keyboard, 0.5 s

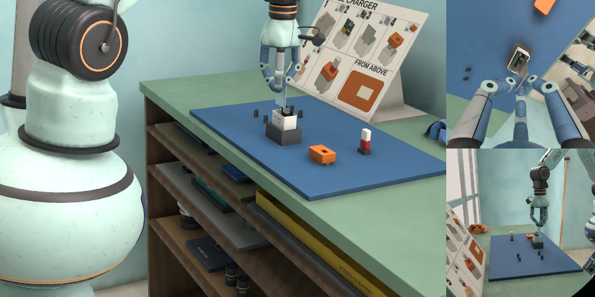R 131 408 1448, 0 100 0, -90 -1 -44, 0, tips 0 -9 146, 6 4 146, -6 4 147. Base. Camera 545, 1 36 93, 100 -2 0

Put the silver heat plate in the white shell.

> d1 f7 s3
